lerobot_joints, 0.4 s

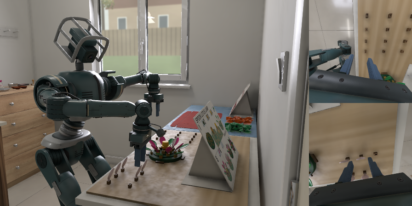R joints 89 37 -92 79 -88 90 -150, 531 -219 94, -7 0 -100, 19 -98 -1, 44. L joints 131 82 -123 136 -81 92 138, 300 310 158, 0 0 -100, 100 -7 0, 41. Torso joints 328. Base. Camera 1065 -1068 496, -48 86 -17, 88 48 0
{"right_j1.pos": 88.9, "right_j2.pos": 37.4, "right_j3.pos": -92.2, "right_j4.pos": 78.8, "right_j5.pos": -87.8, "right_j6.pos": 90.3, "right_j7.pos": -149.5, "right_grip.pos": 40, "left_j1.pos": 131.1, "left_j2.pos": 82.4, "left_j3.pos": -123.0, "left_j4.pos": 136.0, "left_j5.pos": -81.1, "left_j6.pos": 91.9, "left_j7.pos": 138.3, "left_grip.pos": 37, "t1.pos": 328.1, "forward.pos": 0.0, "left.pos": 0.0, "turn_left.pos": 0.0}

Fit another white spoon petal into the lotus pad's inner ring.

{"right_j1.pos": 86.2, "right_j2.pos": 37.0, "right_j3.pos": -93.2, "right_j4.pos": 78.1, "right_j5.pos": -89.4, "right_j6.pos": 87.6, "right_j7.pos": -148.2, "right_grip.pos": 40, "left_j1.pos": 131.1, "left_j2.pos": 82.4, "left_j3.pos": -123.0, "left_j4.pos": 136.0, "left_j5.pos": -81.1, "left_j6.pos": 91.9, "left_j7.pos": 138.3, "left_grip.pos": 37, "t1.pos": 328.1, "forward.pos": -0.1, "left.pos": 0.1, "turn_left.pos": 0.0}
